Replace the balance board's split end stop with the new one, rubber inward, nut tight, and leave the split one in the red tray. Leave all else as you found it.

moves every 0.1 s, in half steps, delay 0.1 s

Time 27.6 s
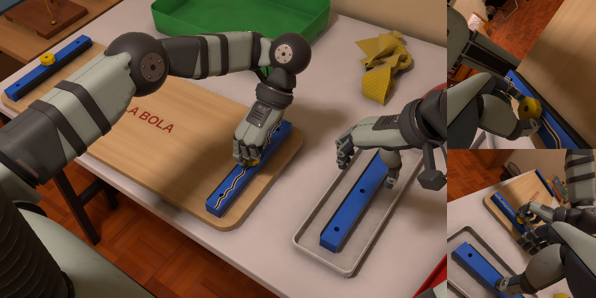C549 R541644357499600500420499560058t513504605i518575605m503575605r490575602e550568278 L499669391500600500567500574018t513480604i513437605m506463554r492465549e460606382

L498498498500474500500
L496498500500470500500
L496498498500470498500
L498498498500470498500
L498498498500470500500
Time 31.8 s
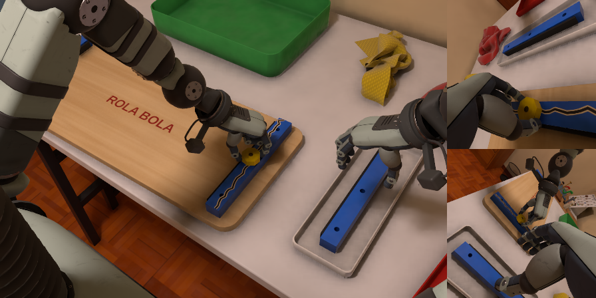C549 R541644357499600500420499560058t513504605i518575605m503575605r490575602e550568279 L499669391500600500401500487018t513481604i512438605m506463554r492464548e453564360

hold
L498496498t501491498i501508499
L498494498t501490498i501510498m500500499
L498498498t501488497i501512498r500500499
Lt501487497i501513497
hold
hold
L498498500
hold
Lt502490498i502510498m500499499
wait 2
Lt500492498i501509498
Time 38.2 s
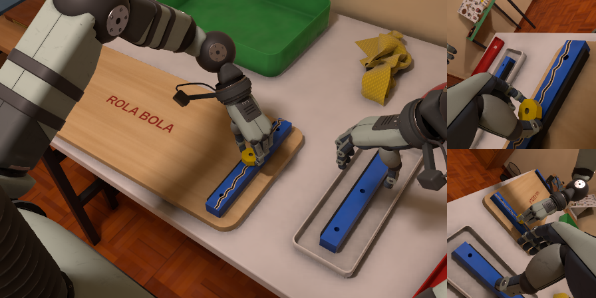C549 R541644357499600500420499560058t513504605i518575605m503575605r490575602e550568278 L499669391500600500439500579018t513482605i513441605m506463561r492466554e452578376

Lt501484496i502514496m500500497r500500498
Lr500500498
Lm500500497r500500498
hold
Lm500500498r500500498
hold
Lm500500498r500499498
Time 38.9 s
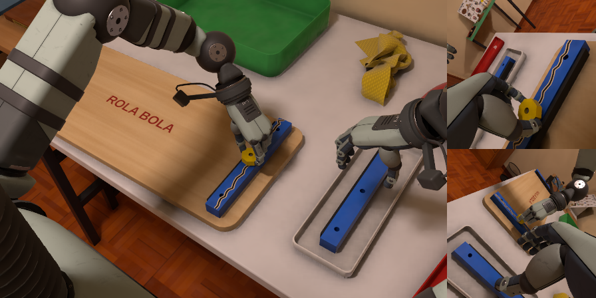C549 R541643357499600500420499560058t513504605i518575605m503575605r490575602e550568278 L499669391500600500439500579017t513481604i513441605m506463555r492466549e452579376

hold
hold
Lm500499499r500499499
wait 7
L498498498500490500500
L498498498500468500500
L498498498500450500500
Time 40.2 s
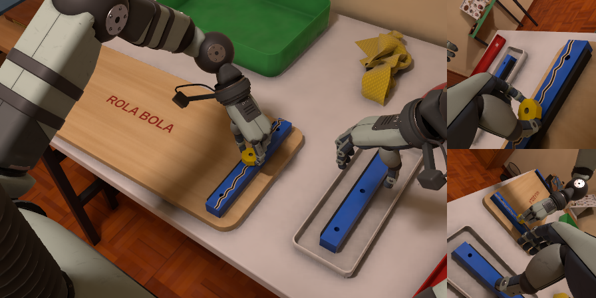C549 R541644357499600500420499560058t513504605i518575605m503575605r490575602e550568278 L499669391500600500434500575017t512481604i513441605m506462553r492464548e452578376

L498498498500442500500
L500498500500440500500
L500498500500440500500
L498498500500440500500
L498498498500440500500
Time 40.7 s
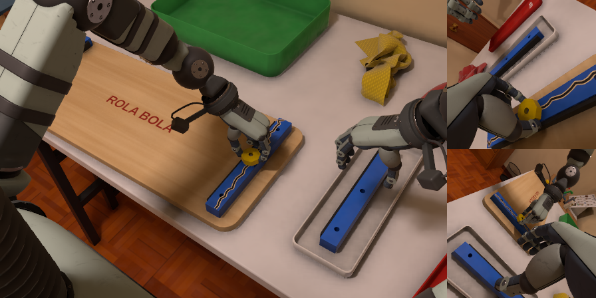C549 R541643357499600500420499560058t513504605i518575605m503575605r490575602e550568278 L499669391500600500404500528017t512481604i513441605m506462553r492464548e451569369

L498498498500440500500
L498498500500448500500t503485497r500499499
L498498500502470500500
hold
hold
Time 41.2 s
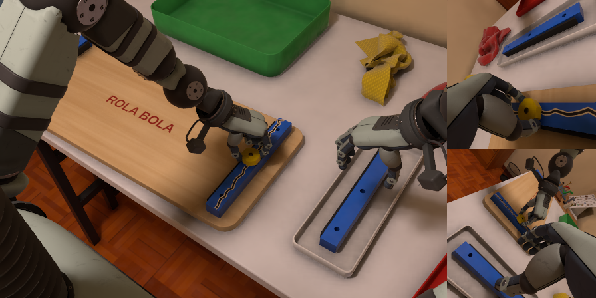C549 R541643357499600500420499560058t513504605i518575605m503575605r490575602e550568279 L499669391500600500401500486017t512481605i513441605m506462553r492463547e452563361

L498500500500500500500
L498498500
hold
L498496500
hold
L498498500t503485496
hold
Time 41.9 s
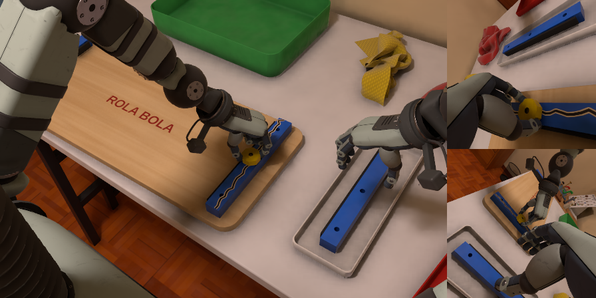C549 R541644357499600500420499560058t513504605i518575605m503575605r490575602e550568279 L499669391500600500401500486017t512481605i513441605m506462553r492463547e452563360

hold
L498498498
hold
hold
hold
hold
hold
hold
Lt501485496
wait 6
Lt501489498i501510498
Lt500497500i500503500
Lt500501500i500499500
hold
Lt500501500i500499500
hold
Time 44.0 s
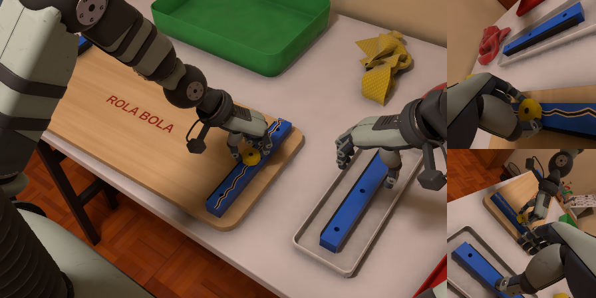C549 R541644357499600500420499560058t513504605i518575605m503575605r490575602e550568279 L499669391500600500401500486021t512484605i513438605m506462553r492463547e452563360

Lt500503500i500498500
hold
Lt500502500
Lm500501504r500501504
Lm500500505r500503505
Li500499500m500500505r500502506
Lm500500505r500501505
Lr500500504
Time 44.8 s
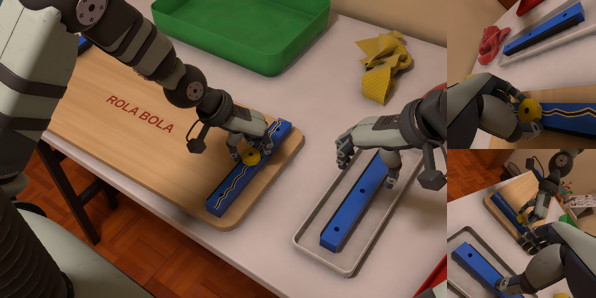C549 R541644357499600500420499560058t513504605i518575605m503575605r490575602e550568279 L499669391500600500401500486024t512486605i513436605m506462558r492466552e452563360

Lm500501503
hold
hold
Lm499500501
hold
Lm500500501
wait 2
L498500500500506500500
L498500498500528500500
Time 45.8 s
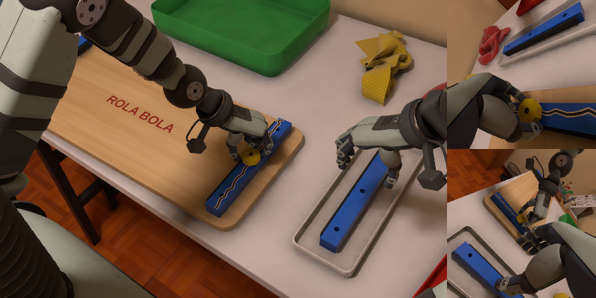C549 R541644357499600500420499560058t513504605i518575605m503575605r490575602e550568279 L499669391500600500401500486024t512486605i513436605m505464563r492466555e452563360

L498500498500550500500
L498500500500560500500
L498498502500560500500
L498498500500560500500
L498498498500560500500
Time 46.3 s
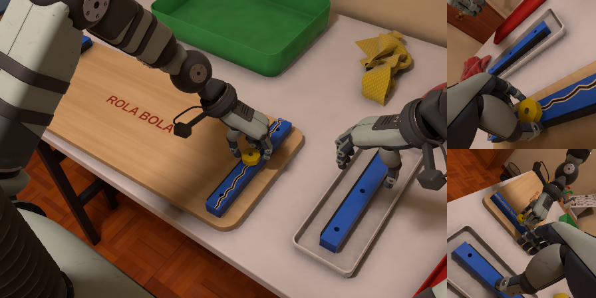C549 R541644358499600500420499560058t513504605i518575605m503575605r490575602e550568279 L499669391500600500405500530024t512486605i513436605m506464563r492466555e451568368

L498498498500560500500
L498500498500560500500
L498500498500558500500
L498500498500556500500
L498500498500556500500
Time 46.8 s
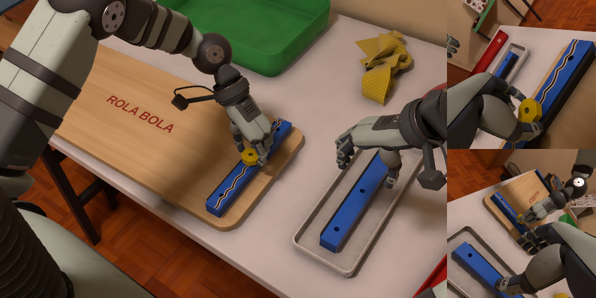C549 R541644357500600500420499561058t513504605i518575605m503575605r490575602e550568278 L499669391500600501437499577024t512486605i513436605m506464563r492466555e452578376

L498498498500554500500
L498498498500552500500
L498500500500548500500
L498500500500546500500
L498500498500546500500
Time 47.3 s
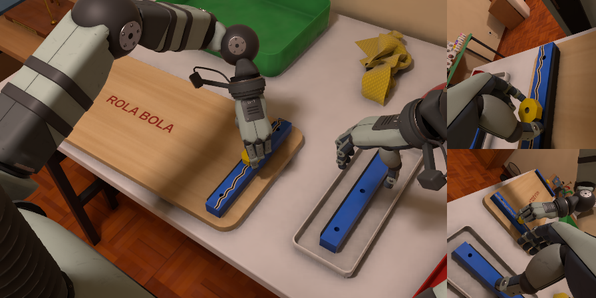C549 R541643357499600500420499560058t513504605i518575605m503575605r490575602e550568278 L499669391500600501483499598024t512486605i513436605m506464563r492466555e454589381

L498500496500546500500
L496498496500544500500
L496498496502542500500
L498500496502542500500
L498500496500528500500
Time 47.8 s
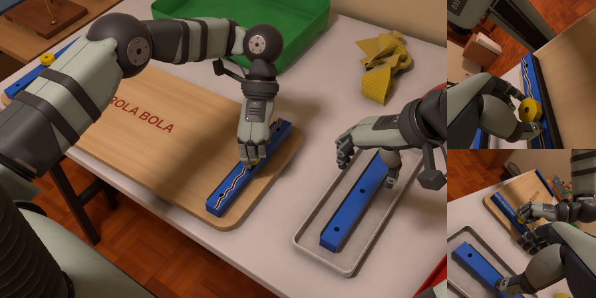C549 R541644357499600500420499560058t513504605i518575605m503575605r490575602e550568278 L499669391501600501526499597024t512486605i513436605m506464563r492466555e455600384

hold
hold
L496498498500500500500
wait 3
Lt501497500i500503500
Lt501494500i500505500
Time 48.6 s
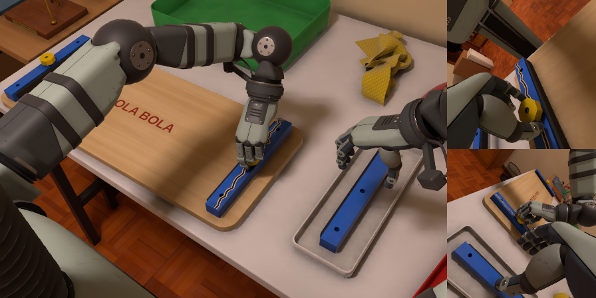C549 R541643357499600500420499560058t513504605i518575605m503575605r490575602e550568278 L499669391501600501538499593024t512486605i513436605m506464563r492466555e456602384

hold
Lt500498500i500502500
Lt500495499i500505499m500500499
Lt501490498i501510498m500500497r500500498
Lt501485496i502514496
Lm500500497r500500498
Lt501485497i501515497m500500497r500500498
Li501514497r500500498
Lm500500497r500500498
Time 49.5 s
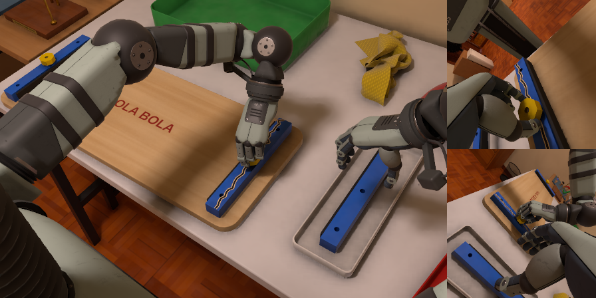C549 R541644357499600500420499560058t513504605i518575605m503575605r490575602e550568278 L499669391501600501538499593017t512482604i513440605m506463559r492466553e456602384

Lr500500498
hold
Lm500500498r500500498
hold
hold
Lm500499498r500499498
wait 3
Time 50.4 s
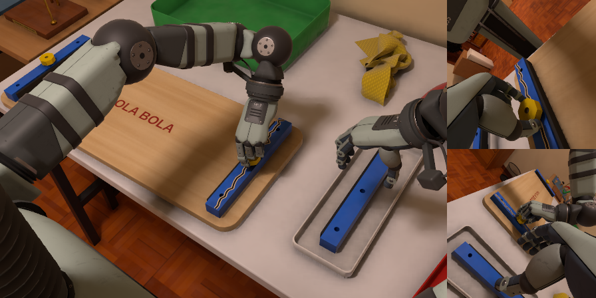C549 R541643357499600500420499560058t513504605i518575605m503575605r490575602e550568278 L499669391501600501538499593018t512482605i513440605m506462553r492465548e456602384

Lr500499499
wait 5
L498500498500494500500
L498500496500476500500
L498498496500462498500
L498498498500458498500
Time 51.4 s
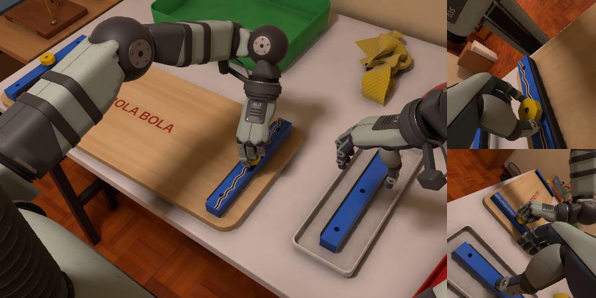C549 R541643357499600500420499560058t513504605i518575605m503575605r490575602e550568278 L499669391501600501526499597018t512482605i513440605m506462553r492464547e455601384

L498498498500458500500
L498500496500456500500
L498500496500454500500
L496498496500452500500
L496498498500452500500
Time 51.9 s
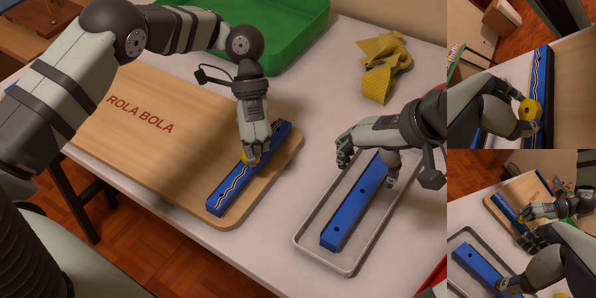C549 R541644357499600500420499560058t513504605i518575605m503575605r490575602e550568278 L499669391500600501484499599018t512482605i513440605m506462553r492464547e455591381

L498498498500452500500
L498498498500450498500
L498498498500446498500
L498498498500444500500
L498498498498442500500
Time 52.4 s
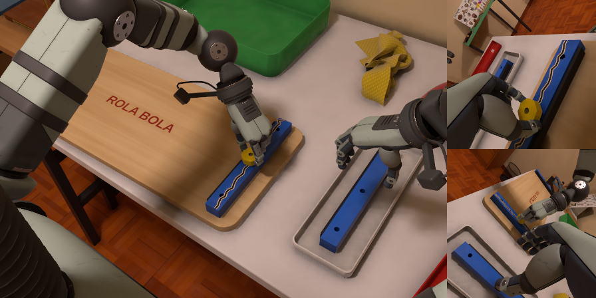C549 R541643357499600500420499560058t513504605i518575605m503575605r490575602e550568278 L499669391500600501439499579018t511482605i513440605m506462553r492464547e454580376

L498498498500440500500
L498498498500438500500t504485496
L498498498500438500500
L498498498500436500500
L498498498500432500500
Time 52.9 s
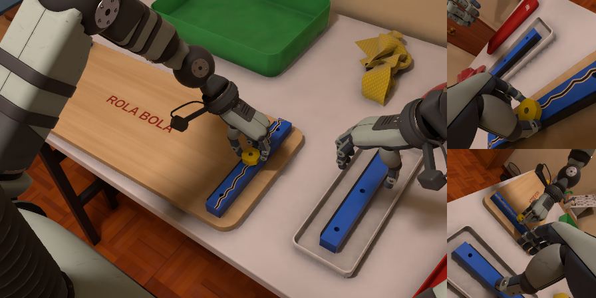C549 R541644357499600500420499560058t513504605i518575605m503575605r490575602e550568278 L499669391500600500405500531018t512481604i513440605m506462553r492464547e453570368

L500498496500430500500
L500498496500444500500
L498498498500472498500
hold
hold
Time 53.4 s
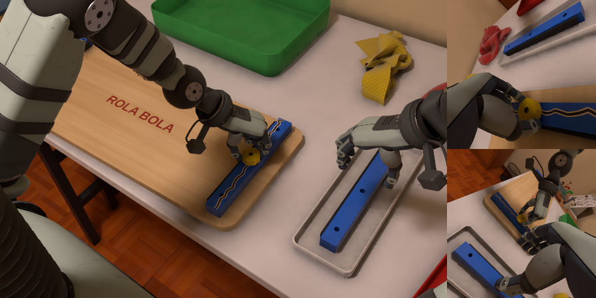C549 R541644357499600500420499560058t513504605i518575605m503575605r490575602e550568279 L499669391500600500401500486017t512481604i513440605m506462553r492464547e454564359

hold
L498498498500500500500
hold
Le492500508
L498496498
Le490498510
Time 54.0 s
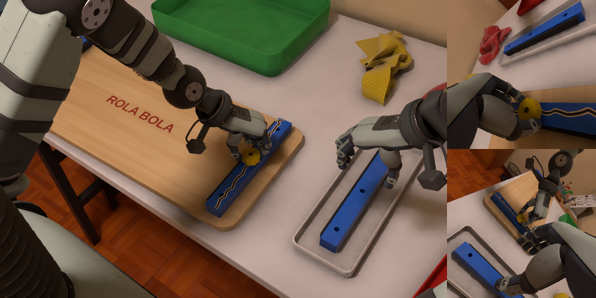C549 R541644357499600500420499560058t513504605i518575605m503575605r490575602e550568278 L499669391500600500401500486017t513481604i513440605m506462553r492464547e453564359

L498498498e502504502
hold
L498498498t501486497
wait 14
Lt501491498i501509498
Lt500499500i500502500
Lt500501500i500499500
hold
Lt500501500i500499500
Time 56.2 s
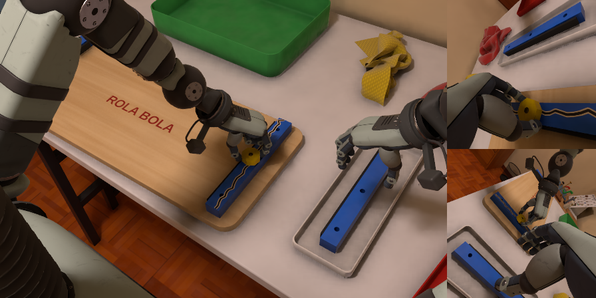C549 R541643357499600500420499560058t513504605i518575605m503575605r490575602e550568278 L499669391500600500401500486020t512483604i512438605m506462553r492464547e453564359

Lt500501500
Lt500503500i500498500
Li500498500
Lt500502500
Lm500501504r500501504
Lm500501506
Lm500501506r500501504
Lm500500505r500501505
Lm500500504
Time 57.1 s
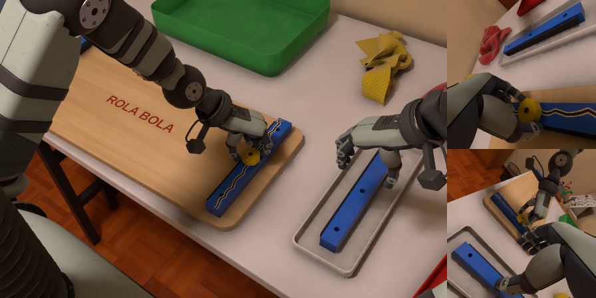C549 R541644357499600500420499560058t513504605i518575605m503575605r490575602e550568278 L499669391500600500401500486023t512486604i512435605m506464558r492465550e453563359

Lr500501504
hold
hold
L498500500500510500500
L498500500500534500500
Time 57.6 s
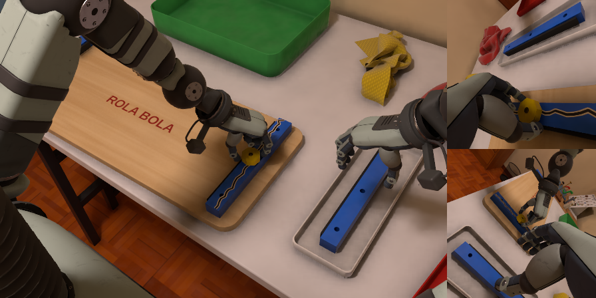C549 R541643357499600500420499560058t513504605i518575605m503575605r490575602e550568278 L499669391500600500401500487024t512486604i512435605m506464562r492466555e453563359

L500498500500552500500
L498498500500560500500
L498498500500560500500
L498498498500560498500
L498500498500560498500
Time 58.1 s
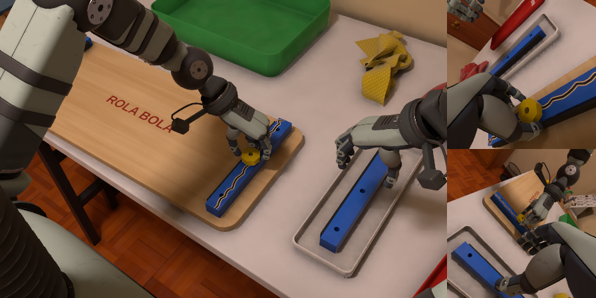C549 R541644357499600500420499560058t513504605i518575605m503575605r490575602e550568278 L499669391500600500407500537024t512486604i512435605m506464562r492466555e451569368

L498500500500560500500
L498500500500560500500
L498498498500550500500
L498498498500526500500
hold
